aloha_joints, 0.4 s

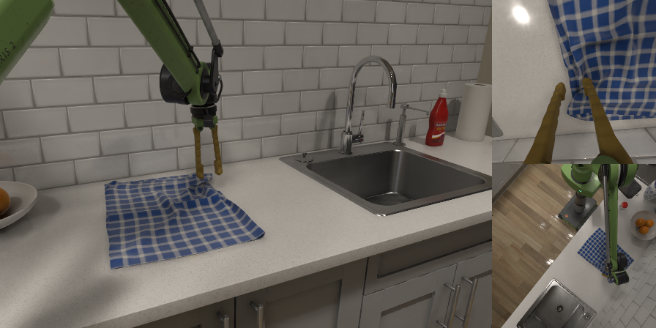R joints -52 54 122 -4 87 -38, 617 702 973, 7 0 -100, -100 0 -7, 36. Torso joints 359. Camera 251 -263 1352, 42 85 -33, 90 -44 1
[-0.907, 0.936, 2.136, -0.070, 1.517, -0.658, 0.38, 0.359]

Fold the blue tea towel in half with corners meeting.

[-0.914, 0.952, 2.108, -0.014, 1.560, -0.632, 0.38, 0.359]
